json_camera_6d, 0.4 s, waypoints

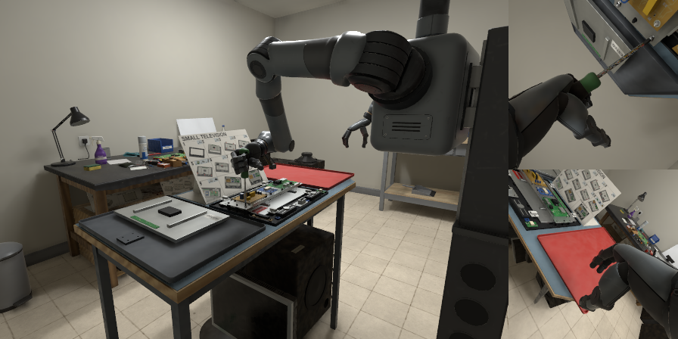R 508 -124 1379, 1 98 21, -98 -4 22, 63, tips 16 7 123, 27 86 125, 6 86 125, -16 86 121. L -32 4 863, 7 38 -92, 98 -20 -1, 30, tips 17 6 123, 24 -40 68, 6 -40 65, -13 -40 61. Base. Camera 370, -1 -98 -22
{"right": {"position": [0.508, -0.124, 1.379], "rotation": [-0.218, 0.211, -0.953, -0.976, -0.036, 0.215], "gripper": 0.063, "thumb": [0.016, 0.007, 0.123], "index": [0.027, 0.086, 0.125], "middle": [0.006, 0.086, 0.125], "ring": [-0.016, 0.086, 0.121]}, "left": {"position": [-0.032, 0.004, 0.863], "rotation": [0.184, 0.902, 0.390, 0.981, -0.195, -0.012], "gripper": 0.030, "thumb": [0.017, 0.006, 0.123], "index": [0.024, -0.040, 0.068], "middle": [0.006, -0.040, 0.065], "ring": [-0.013, -0.040, 0.061]}, "base": [0.000, 0.000, 0.000]}

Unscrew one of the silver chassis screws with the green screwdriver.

{"right": {"position": [0.508, -0.124, 1.379], "rotation": [-0.213, 0.220, -0.952, -0.977, -0.040, 0.209], "gripper": 0.062, "thumb": [0.017, 0.008, 0.123], "index": [0.027, 0.085, 0.125], "middle": [0.006, 0.087, 0.125], "ring": [-0.016, 0.086, 0.121]}, "left": {"position": [-0.012, 0.003, 0.867], "rotation": [0.124, 0.895, 0.428, 0.923, -0.262, 0.281], "gripper": 0.030, "thumb": [0.017, 0.006, 0.124], "index": [0.024, -0.041, 0.066], "middle": [0.006, -0.041, 0.060], "ring": [-0.013, -0.041, 0.059]}, "base": [0.000, 0.000, 0.000]}
